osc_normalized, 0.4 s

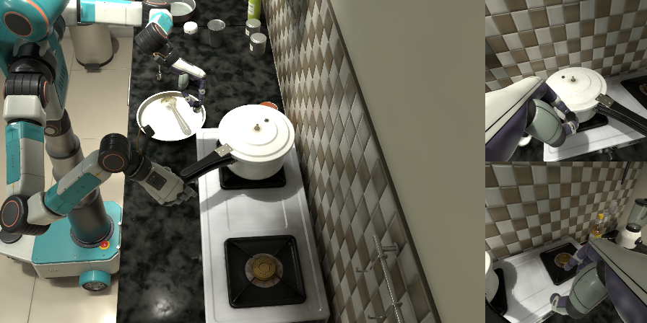R 450 -486 382, 42 39 -82, 65 -76 -4, 26, tips 15 16 122, 15 79 123, 6 36 86, -9 32 78, -18 33 70. L 489 -173 377, 6 -49 -87, -99 -13 0, 0, tips 16 -35 122, 16 -61 122, 7 -32 70, -8 -29 64, -17 -31 56. Camera 469 -1249 1451, 10 61 -78, 99 -10 5

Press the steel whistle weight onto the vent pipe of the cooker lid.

[0.000, 0.000, 0.000, 0.000, 0.000, 0.000, 0.44, 0.000, 0.000, 0.000, 0.000, 0.000, 0.000, 0.000, 0.000, 0.000, 0.000, 0.000, 0.000, 0.000, 0.000, 0.000, 0.564, -0.145, 0.073, 0.002, -0.004, 0.067, 1.00, 0.000, 0.000, 0.000, 0.000, 0.000, 0.000, 0.000, 0.000, 0.000, 0.000, 0.000, 0.000, 0.000, 0.000, 0.000]
